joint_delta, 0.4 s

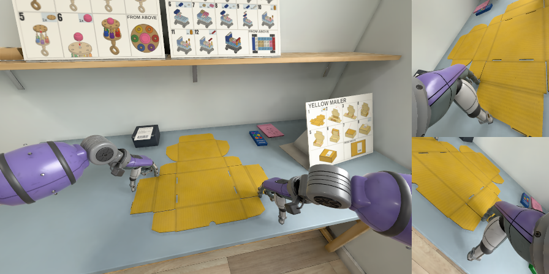R joints 69 76 -59 131 48 -61 46, 411 -246 21, -14 -3 -99, 96 23 -15, 57, tips 15 -2 125, 15 96 125, 6 43 74, -10 40 66. L joints 102 53 -84 94 78 -53 0, 558 196 20, -11 9 -99, -74 65 14, 56, tips 15 2 124, 15 -95 125, 6 -44 74, -10 -40 66. Torso joints 362. Base. Head -6 35. Camera 193 -9 478, 81 -8 -58, -10 -100 0

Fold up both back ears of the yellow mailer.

R487459494557440420595500t500500500i502499500m500500500r500500500 L496511509464549493404499t500500500i500502501m500500500r500500500 B500500500
